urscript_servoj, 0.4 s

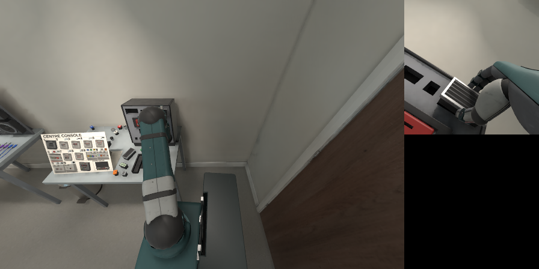R joints 73 55 98 -79 5, 291 -692 333, 33 -88 -35, 3 -36 93, 44, tips 15 17 124, 21 76 125, 4 77 125. Torso joints 707. Base. Head -86 45. Camera -55 91 902, 4 -71 -70, -100 -6 0
servoj([1.2736, 0.9527, 1.7057, -1.3743, 0.0909])
rq_move(138)
set_thumb([0.015, 0.017, 0.124])
set_index([0.021, 0.076, 0.125])
set_middle([0.004, 0.077, 0.125])
set_torso([0.707])
set_base([0.000, 0.000, 0.0000])
set_head([-1.5092, 0.7771])

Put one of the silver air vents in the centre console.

servoj([1.2754, 0.9892, 1.6796, -1.4372, 0.0786])
rq_move(178)
set_thumb([0.018, 0.042, 0.118])
set_index([0.021, 0.059, 0.121])
set_middle([0.004, 0.068, 0.123])
set_base([0.000, 0.000, 0.0004])
set_head([-1.5074, 0.7769])
